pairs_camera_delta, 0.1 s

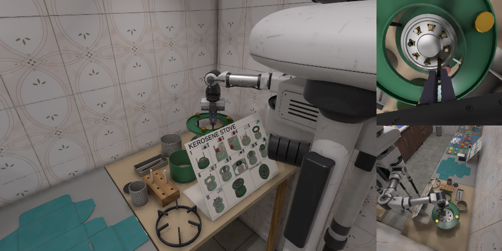R 124 -15 1059, 5 89 46, 99 2 -15, 8. Base. Camera 671, -5 -89 -45

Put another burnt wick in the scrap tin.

position x=-1 y=-22 z=-10 rotation rx=-0.1 ry=+0.0 rz=+0.0 grip=-2
